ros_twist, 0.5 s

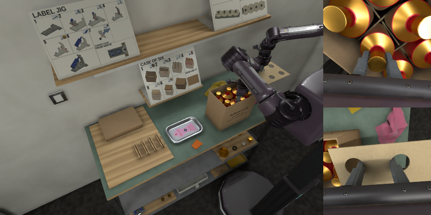R 527 -193 312, 0 0 -100, 1 -100 0, 49. L 441 27 227, 0 0 -100, 71 -70 0, 32. Base. Camera -183 865 1214, 61 -27 -75, -45 -89 -4

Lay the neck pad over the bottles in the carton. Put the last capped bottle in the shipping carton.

right_twist: {linear: {x: 0.000, y: 0.000, z: 0.000}, angular: {x: 0.00, y: 0.00, z: 0.00}}
right_gripper: {position: 0.039}
left_twist: {linear: {x: 0.000, y: 0.000, z: 0.000}, angular: {x: 0.00, y: 0.00, z: 0.00}}
left_gripper: {position: 0.047}
cmd_vel: {linear: {x: 0.000, y: 0.000}, angular: {z: 0.000}}
